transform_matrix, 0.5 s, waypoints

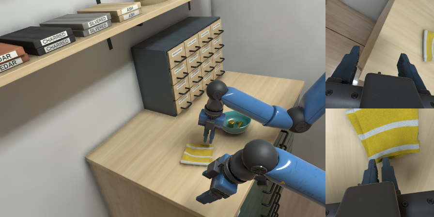R 581 -362 960, 19 -5 -98, 86 -48 19, 12. L 680 -56 1048, 47 -44 -77, -49 -85 19, 70. Camera 790 439 1633, -5 -85 -52, -98 15 -15
right matrix: 0.479 0.858 0.185 0.581 0.877 -0.478 -0.054 -0.362 0.042 0.189 -0.981 0.960; gripper: 0.012
left matrix: 0.734 -0.489 0.471 0.680 -0.286 -0.852 -0.439 -0.056 0.616 0.187 -0.765 1.048; gripper: 0.070

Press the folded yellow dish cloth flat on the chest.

right matrix: 0.466 0.885 0.005 0.582 0.885 -0.466 0.006 -0.369 0.007 0.002 -1.000 0.914
left matrix: 0.735 -0.489 0.471 0.681 -0.285 -0.852 -0.439 -0.057 0.616 0.188 -0.765 1.047
